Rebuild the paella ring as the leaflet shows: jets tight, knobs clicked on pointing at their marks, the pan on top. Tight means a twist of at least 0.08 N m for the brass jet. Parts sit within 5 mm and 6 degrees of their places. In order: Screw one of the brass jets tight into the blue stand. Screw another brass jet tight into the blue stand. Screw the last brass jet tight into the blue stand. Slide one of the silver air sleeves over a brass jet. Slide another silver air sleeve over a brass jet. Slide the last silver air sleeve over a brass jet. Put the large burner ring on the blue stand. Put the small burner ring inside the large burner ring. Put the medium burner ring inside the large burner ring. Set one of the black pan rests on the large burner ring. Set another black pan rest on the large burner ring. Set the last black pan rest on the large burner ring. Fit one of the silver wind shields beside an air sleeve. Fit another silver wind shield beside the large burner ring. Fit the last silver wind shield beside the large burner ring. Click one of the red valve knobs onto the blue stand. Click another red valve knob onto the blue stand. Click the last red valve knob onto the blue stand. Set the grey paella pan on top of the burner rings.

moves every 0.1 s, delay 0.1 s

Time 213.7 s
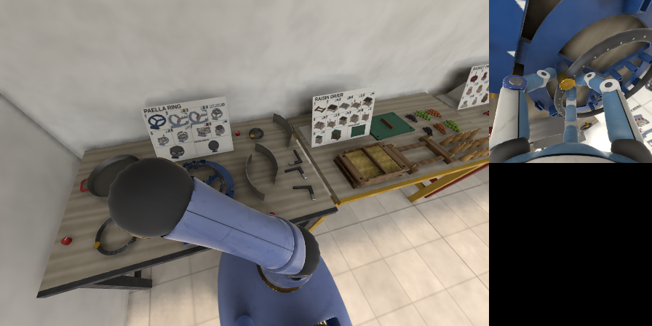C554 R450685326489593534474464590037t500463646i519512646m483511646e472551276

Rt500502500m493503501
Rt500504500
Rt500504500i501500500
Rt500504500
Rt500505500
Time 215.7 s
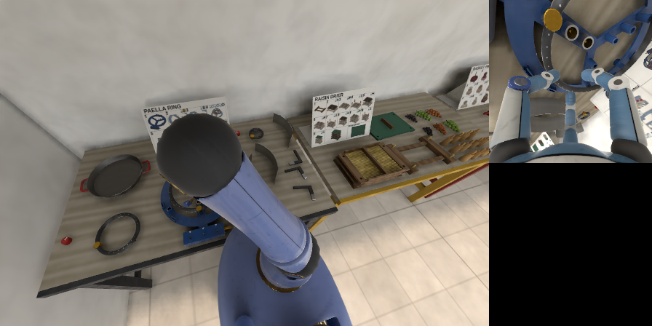C554 R461672340489593534474464590040t500472646i524514646m476514647e487542284

B522512502
B529517502
R500500501 B533519503
B533519503
B529516502
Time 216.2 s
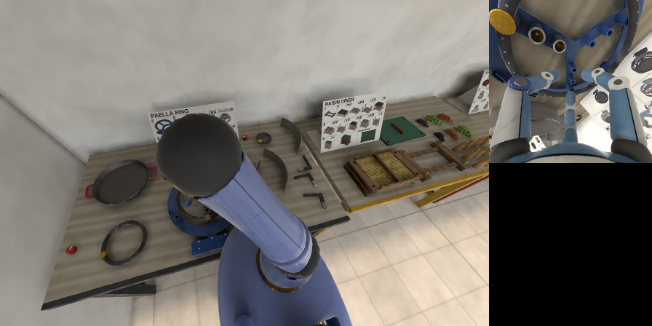C554 R462672340489593535474464590040t500472646i524514646m476514647e489542283

B520511501
B509506501
hold
hold
hold
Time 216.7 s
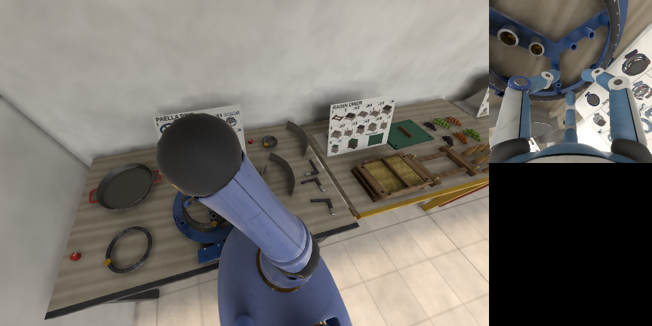C554 R461672340489593535474464590040t500472646i524514646m476514647e487542285

hold
hold
R510501507499494500500t500497500i502501500m498501500
R520503514498487499500m497501500
R526503519497483499500i502501500
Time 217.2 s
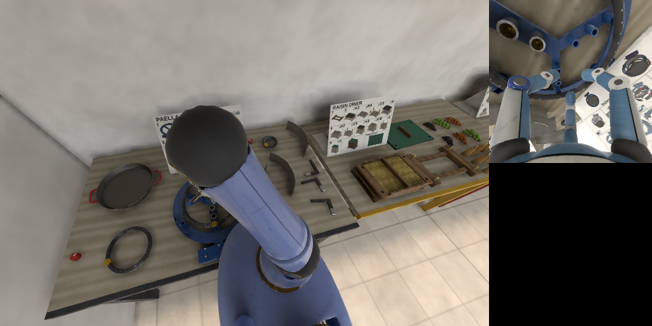C554 R465672342488594533468465588042t500471646i525515646m475514647e489541287

R528503520497481499500
R529503522497481499500
R530504523497480498500
R533504526497478498500
R535505528497477498500e557512534
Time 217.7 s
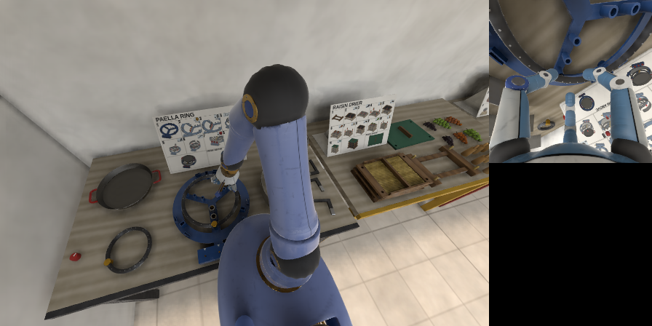C554 R480674353481596522436471571045t500469646i527515647m473515647e511541310

R538505532497475497500
R542504539497469496500
R546504547497466495500
R545506551498465495500
R540508551499465494500
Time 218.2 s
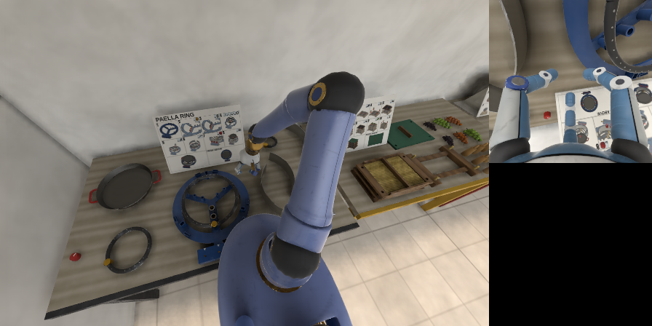C554 R503677374481598505406480526045t500469646i527515647m473515647e543552327

R536508551500465493500
R533508553501464493500
R529507555503464494500
R526508557504465494500
R523510555504468494500
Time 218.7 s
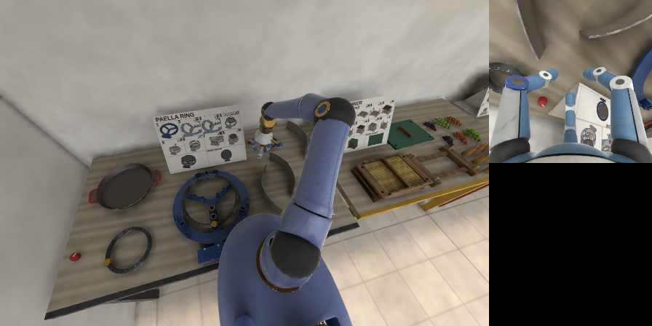C554 R522680404491600496409490460045t500469646i527515647m473515647e556574341

R519513548504472495500
R515516538504477496500
R510515527504484497500
R505511516503491498500
R501507508502495498500
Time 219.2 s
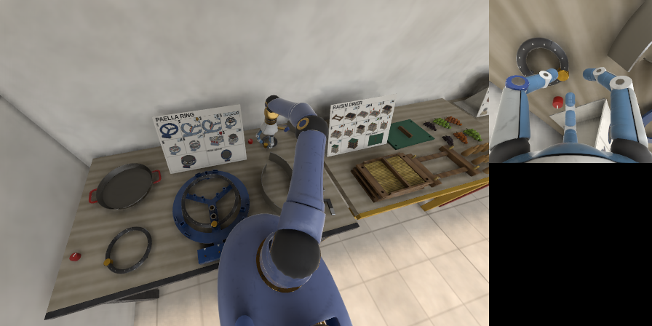C554 R533688425499600498434497425045t500469646i527515647m473515647e551596351

hold
hold
hold
hold
hold
hold
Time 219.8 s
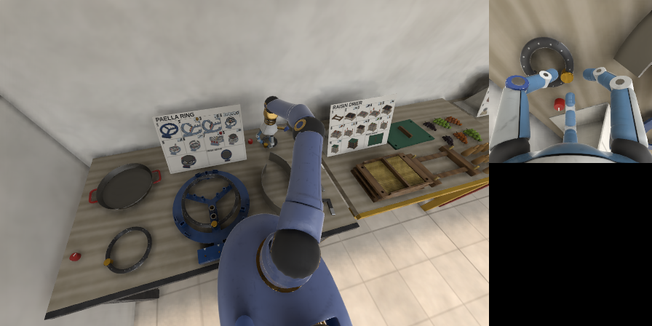C554 R533689426500600499436500423045t500469646i527515647m473515647e549598352

R499500501
hold
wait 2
R498503501
R497507502500500501500
R497512502
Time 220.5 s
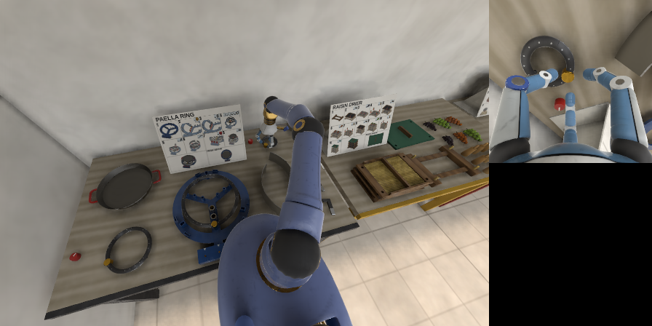C554 R532689427500600499436500423045t500469646i527515647m473515647e549599353

R498515501
R499513501
R499508501
R500504500
hold
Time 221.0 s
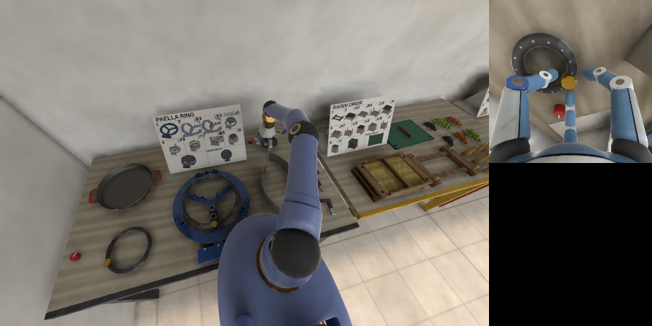C554 R531696427499600499436499423045t500469646i527515647m473515647e547604354

hold
Rt500502500i498499500m503499500
Rt500504500i496498500m505498500
Rt500504500i496498500m505498500
Rt500504500i496498500m505497500
Rt500504500i496498500m505497500
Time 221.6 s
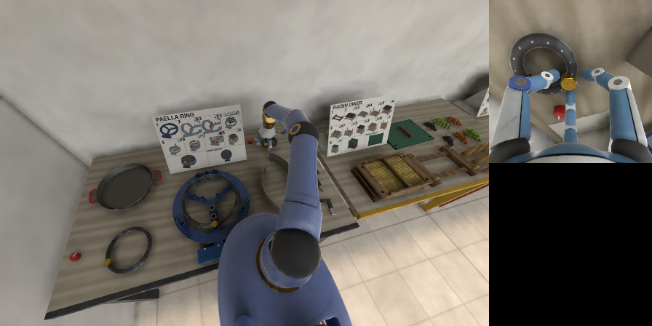C554 R531696427499600499436499423037t500473646i523513647m477513647e547604354

Rt500504500i496498500m505497500
Rt500504500i496498500m505497500
Rt500504500i496497500m505497500
Rt500499500i496497500m505497500
Ri496497500m505497500
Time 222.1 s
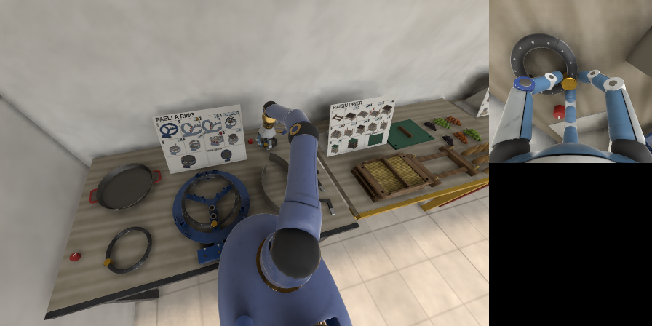C554 R531696427499600499436499423025t500478647i518511647m484510647e547604354

Ri496498500m501499499
R500500500t500504499i496498498m505497497
Rt500513495i486492492m515491491
Rt500520491i478487485m524486484
Rt500521490i475486483m526485482
Rm524485482
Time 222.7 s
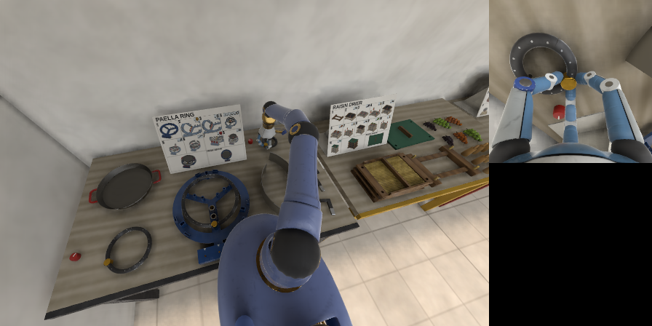C554 R531696427499600499436499423018t500479646i514508646m488507646e547604354

hold
Rt500520490m523485483
R501499499
hold
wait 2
R499495500
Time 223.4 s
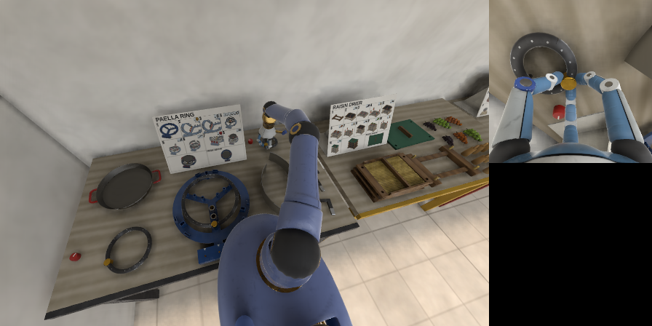C554 R531696427499600499436499423017t500479646i514508646m489507646e548604353

R498488498500499500500
R495477491501497500500
R490468483501495499500
R482467472501491499500t500521489i477486484
R475469463500488499500e510456482
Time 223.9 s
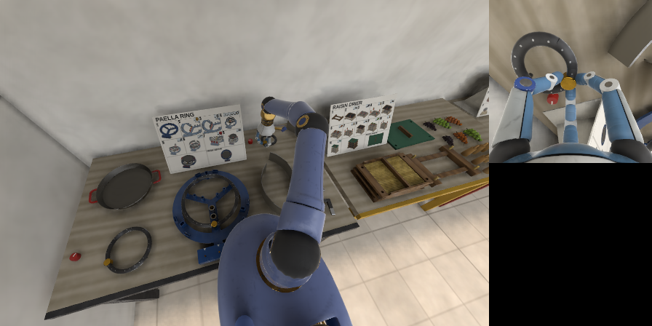C554 R528685422500600501441501420017t500479646i513508645m489507646e550593351

R471472455500487500500
R469476452500487500500
R467481450500486499500
R466485450500486500500
R466489450500486500500
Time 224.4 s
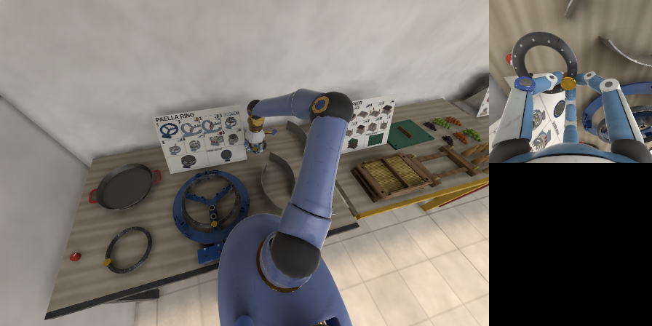C554 R509672394501600503465503406017t500479646i513508645m489507646e551566338

R466493449501486500500
R465498447501486500500
R465501447500486500500i478485485
R465503446500486500500e482487492
R465504446500486500500
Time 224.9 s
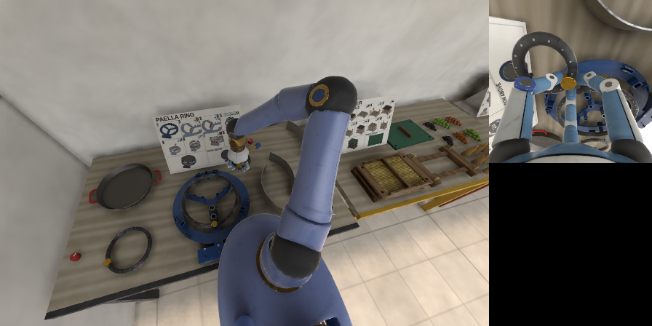C554 R490671365501600506491506401017t500479646i513508645m489507646e542555330

R465504446500486500500
R465505446501486500500
R467505449501487501500
R470506455500488501500
R475509463500490500500
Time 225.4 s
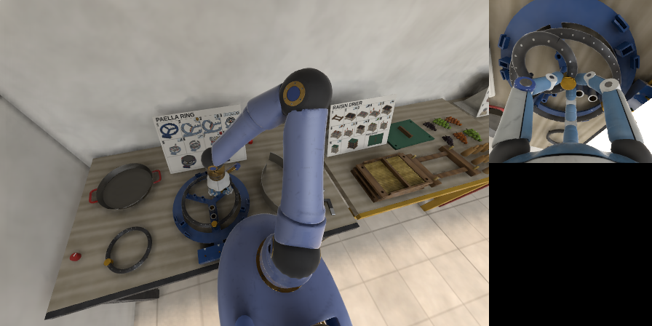C554 R474674340499600508514508401017t500479646i513508645m489507646e528550327

R480512471500492500500
R487510480500495501500
R493506488500498501500
R497502495
R499500499i479485485m522484484
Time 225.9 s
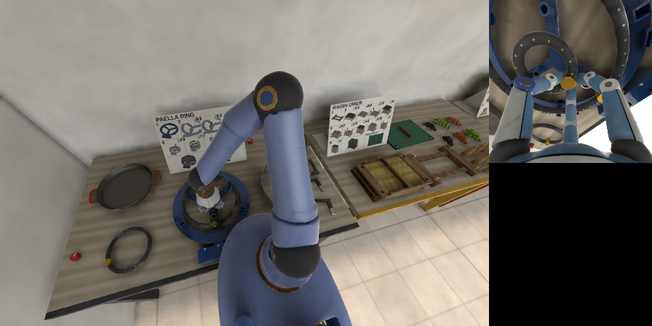C554 R465679327498600508525508403017t500479646i513508645m489507646e516552328

hold
hold
R499501499500499500500
R498503499
R498504499500499499500
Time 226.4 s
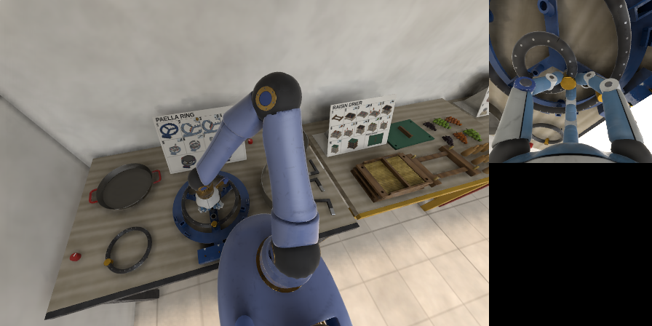C554 R465680327498600508525508404017t500479646i513508645m490507646e515553328

R498504498
R498504498499499500500
R499505499
R500505500
R500505500
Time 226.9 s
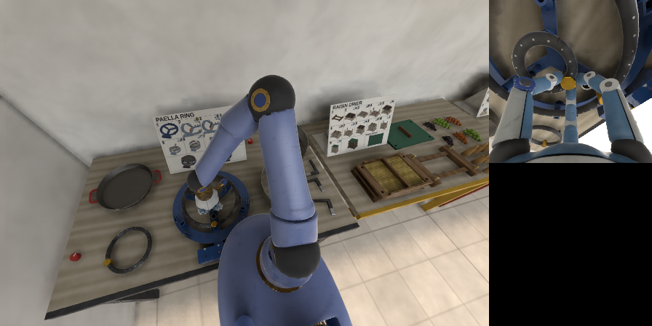C554 R464683327499600506527506404017t500479646i513508645m490507646e513555330

R500505500t500522488i480484485m521484483e498505504
R500505500
R500503500
R500499500
Ri480485486m520484485
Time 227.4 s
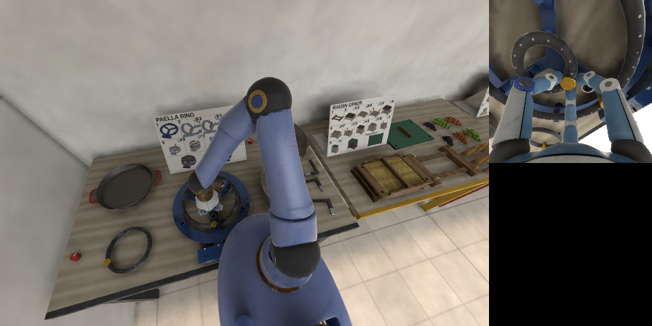C554 R464685327499600506527507404017t500478646i514507645m490507645e512557332

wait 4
R500500500t500516492i486489491m515488490
Rt500505498i496497498m505496498
Rt500499500i501500500m499500500
Rt500499500i501501500m499501500
Rt500499500i501501500m498501500
Rt500498500i502501500
Rt500498500m498501500
hold
Rt500500499i503502500m496502500
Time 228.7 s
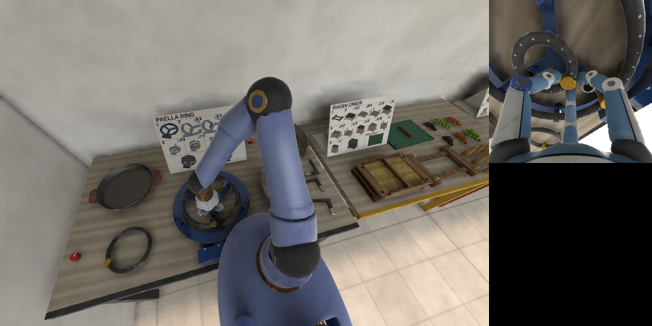C554 R464685327498600506527507404025t500474646i517509646m486508646e512557332

Rt500502500i503502500m494503500
Ri503502500m494503500
Ri502502501
hold
hold
R499495499
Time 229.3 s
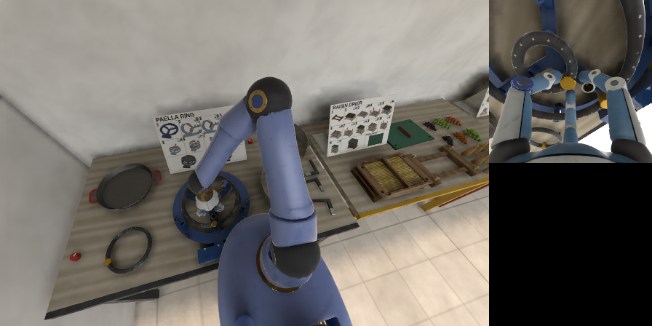C554 R464685327498600506527507404032t500475646i520512647m480512646e512557331

R496490497
R488484494
R480480491
R473481488
R470484486i501500500
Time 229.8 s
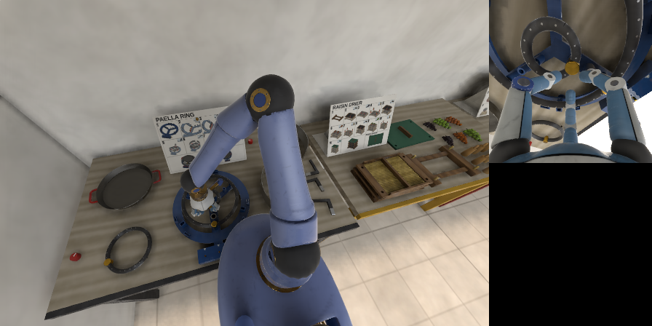C554 R459678324498600507527507404032t500476647i521512647m480512646e512554329

R476489488
R486493492
R494496496
Rm499500501
hold
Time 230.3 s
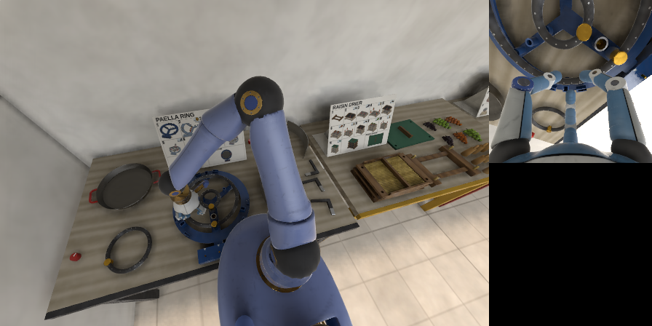C554 R449672319499600507527507404032t500476646i521512647m480512646e507554327

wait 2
Rt500499500
Rt500487503i511506503m489507503
Rt500459503i536521502m464521502
Rt500434491i558534492m444533493
Rt500434480i560534481m444532483
Rt500456479i543524478m457525478
